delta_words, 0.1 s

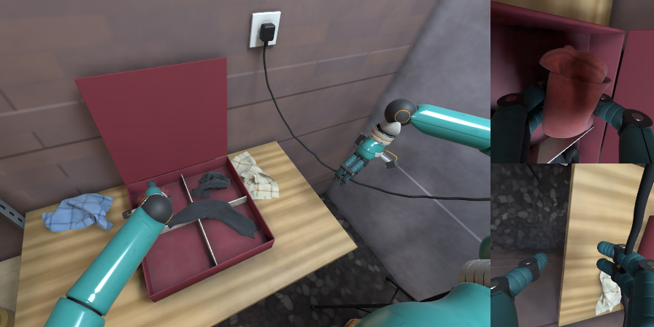R 371 570 462, -26 95 -18, -77 -32 -55, 59, tips 0 -39 146, 12 38 147, -12 38 147. L -225 658 406, -29 75 60, -32 -66 68, 20, tips 0 21 146, 12 -17 147, -12 -16 147. Base. Camera 1447, 6 75 65, 100 -8 0

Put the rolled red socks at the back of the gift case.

R right 0 open 1t500500500i500500500m500500500 L right 1 near 4 tipnear 5 tipright 2 open 8t500502500i500495500m500494500
